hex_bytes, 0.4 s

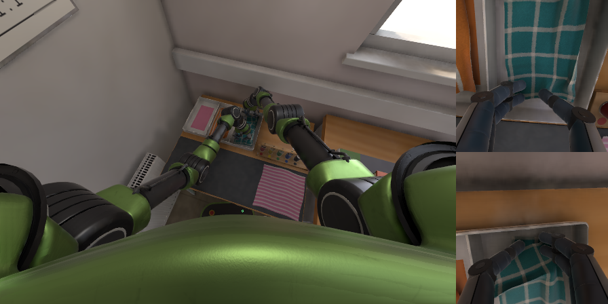R 159 855 659, 21 97 13, 94 -16 -29, 21, tips 0 -19 146, 12 19 147, -12 19 147. L 84 839 467, 2 100 5, 95 0 -31, 19, tips 0 19 145, 12 -18 146, -12 -18 147. Base. Head -3 66. Camera 877, 0 91 40, 100 0 0

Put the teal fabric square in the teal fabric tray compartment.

8028047FF84880A80FD2C800800800800800800800800800800800800800800800D7D800800800800800800800800800800800800800800
